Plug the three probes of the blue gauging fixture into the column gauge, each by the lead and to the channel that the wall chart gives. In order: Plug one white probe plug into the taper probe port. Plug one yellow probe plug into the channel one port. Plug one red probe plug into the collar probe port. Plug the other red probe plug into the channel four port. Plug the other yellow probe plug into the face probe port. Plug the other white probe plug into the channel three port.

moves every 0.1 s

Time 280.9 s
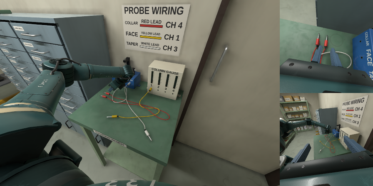C538 R579536301421513559558486580110e608590224 L450611399440575529546503589028e428546337 E530538

hold
L500500500500500500500
hold
L499501500
L494507503500498500500
L488514506500497500500
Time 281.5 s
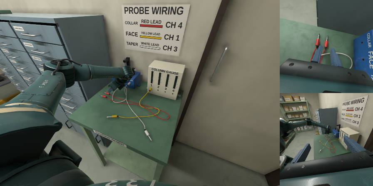C538 R579536301420513559558486580110e608590224 L449612400440575528545503589028e428547337 E530538

L483521509500496500500
L482523509500495500500
L487520506500496500500
L493514503500499500495
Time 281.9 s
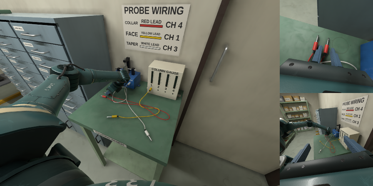C538 R579536301421513559558486580110e608590224 L442622403438575524539503592028e431551337 E530538

L497508501
L499504500
hold
L500501500500500500478
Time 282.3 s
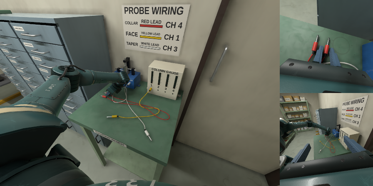C538 R579536301420513559558486580110e608590224 L441623404438575524539503592023e431552337 E530538

hold
L500501500
hold
L500497500
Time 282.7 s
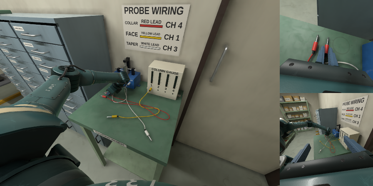C538 R579537301420513559558486580110e608590224 L442623404438575524539503592013e431552337 E530538

L500490500
L500481501500503500500
L499475503500509500500
L499477504500513500500e480484494
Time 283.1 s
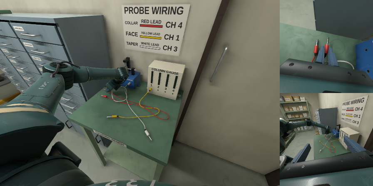C538 R579536301420513559558486580110e608590224 L441615404441575529547503588013e427549337 E530538

L499482504500514500500e482486494
L500488503500511500500
L500492502500507500500
L500497501500503500500
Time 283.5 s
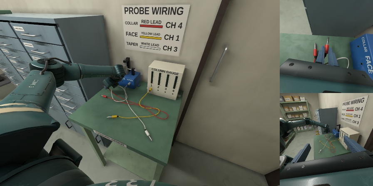C538 R579537301420513559558486580110e608590224 L441610405446575538559503580013e421545334 E530538

hold
hold
hold
hold
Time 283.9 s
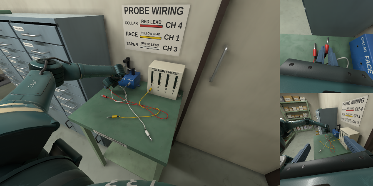C538 R579537301420513559558486580110e608590224 L441610405446575538560503580013e420545334 E530538

hold
hold
L500500500500501500500
hold
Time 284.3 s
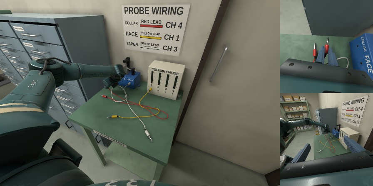C538 R579537301420513559558486580110e608590224 L441610405446575538560503580013e420545334 E530538

hold
hold
hold
hold
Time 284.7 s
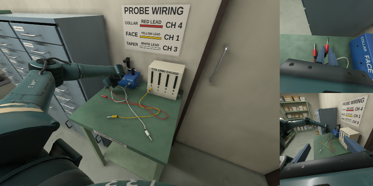C538 R579537301420513559558486580110e608590224 L441610405446575538560503580013e420545334 E530538

hold
L499497502500502500500
L498494504500506500500
L497492507500512500500
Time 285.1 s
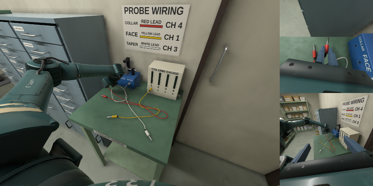C538 R579537301420513559558486580110e608590224 L440608407449575542565503576013e419544334 E530538

L496491510500516500500
L497491510500518500500
L497493508500519500500
L497495507500519500500
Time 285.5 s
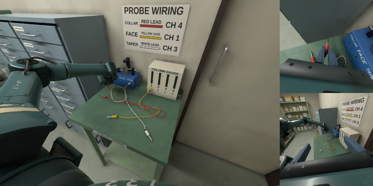C538 R579537301420513559558486580110e608590224 L439605411461575554583503555013e411543330 E530538

L498497507500518499500
L499498507500519499500
L500499506500519500500
L500500504501519500500
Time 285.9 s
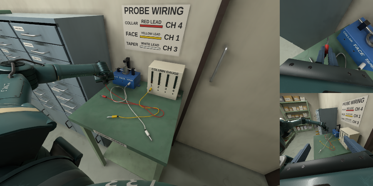C538 R579537301420513559558486580110e608590224 L438604414479575563596503529013e404543325 E530538

L500501503500519500500
L501502503500518500500
L501503504500518500500
L501504503500519500500
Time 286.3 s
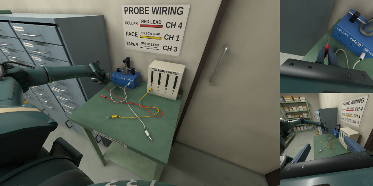C538 R579537301420513559558486580110e608590224 L438605415497575566600503501013e399543321 E530538

L502505502500519500500
L503506502500518500500
L504508502500519500500
L505510503500518500500
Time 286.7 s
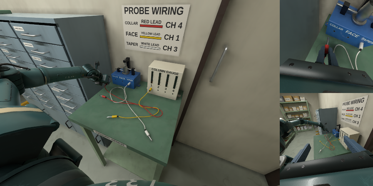C538 R579537301420513559558486580110e608590224 L440609417516575564596503473013e397544319 E530538

L506511505500516500500
L507510509500512500500
L507508512500509500500e513501513
L507505512
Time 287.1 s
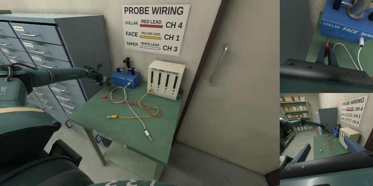C538 R579537301421513559558486580110e608590224 L443613421526575561590502458013e401545322 E530538

L506501510
L503500506
hold
L500500500
hold
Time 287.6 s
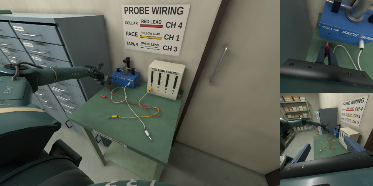C538 R579537301420513559558486580110e608590224 L444613423526575561590503457013e404545324 E530538

hold
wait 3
L501499505
L502498509
L504499510
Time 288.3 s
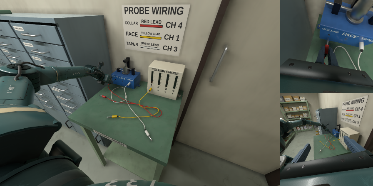C538 R579537301420513559558486580110e608590224 L444612425526575561590503457013e405545326 E530538

L504500510
L505500511
L506499513
L506499515501500500500
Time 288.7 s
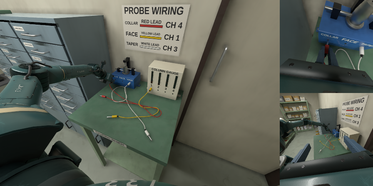C538 R579537301421513559558486580110e608590224 L447612430526576560590502457013e411547329 E530538

L506500515
L506500514
L506500515
L504499512
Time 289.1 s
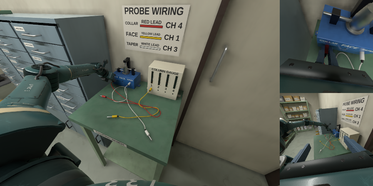C538 R579536301421513559558486580110e608590224 L449612434527576560590503457013e416549333 E530538

L502499507
L500499503
L498499499
L498499498
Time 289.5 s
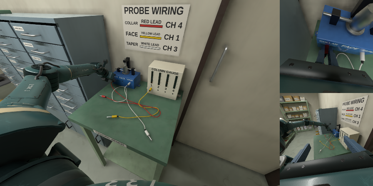C538 R579537301420513559558486580110e608590224 L448613434526575560590503457013e415548331 E530538

hold
hold
L499499499500500500515
hold
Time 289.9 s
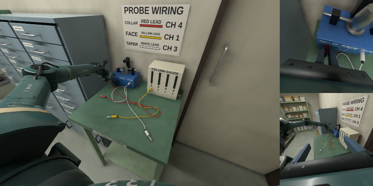C538 R579537301420513559558486580110e608590224 L448613434526575561590503457018e415548331 E530538

hold
hold
hold
hold
L498494498500497500500
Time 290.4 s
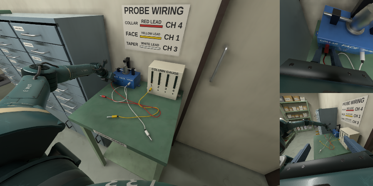C538 R579537301420513559558486580110e608590224 L448612433526575561590503457028e415548331 E530538

L497487496500494500500
L497480493500489500500
L497478491499485500500
L497480489499483500500
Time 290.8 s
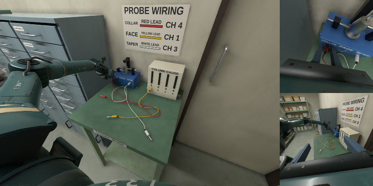C538 R579537301420513559558486580110e608590224 L447605431517575564596503471028e410542329 E530538

L497485487500481500500e493487495
L498489486500481500500e495490496
L497492485500481500500e497494498
L497496485500481500500e499496499
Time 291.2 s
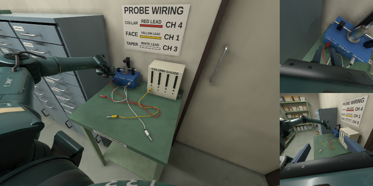C538 R579536301420513559558486580110e608590224 L446599424498575566600503499028e408538327 E530538

L499498484500481500500e502496501
L501500483500481500500
L500502482500481500500
L500504481500481499500
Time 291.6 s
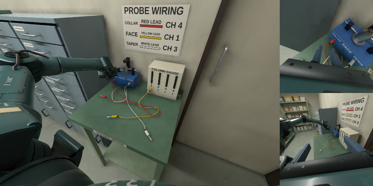C538 R579537301420513559558486580110e608590224 L445599416479575563596503528028e409537328 E530538

L501504481499481499500
L501505480499482500500
L501506480500482500500
L501507480500481500500
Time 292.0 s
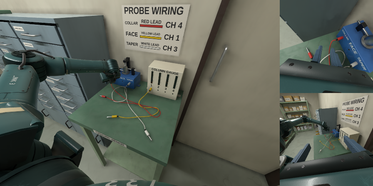C538 R579537301420513559558486580110e608590224 L446601408463575555585502553028e412537330 E530538

L501508480499481500500
L501510480499481500500
L501510480500482500500e515500508
L501511481500482500500
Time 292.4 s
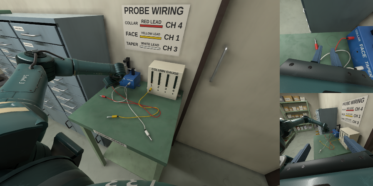C538 R579537301420513559558486580110e608590224 L447605399450575542566502575028e418538333 E530538

L500511482500482500500
L499512485499484500500
L499511489499487500500
L499508493500490500500
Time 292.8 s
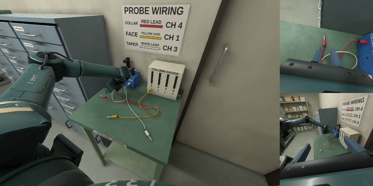C538 R579537301421513559558486580110e608590224 L447610392441576529546503589028e422540335 E530538

L499505496500494500500
L499502498
hold
L500500500500500500500
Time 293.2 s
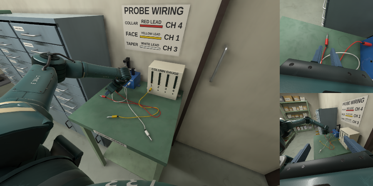C538 R579537301420513559558486580110e608590224 L446611391440576525541503591028e423541336 E530538

hold
L500501501
L496504502
L492507504500499500500
L486513507500497500500
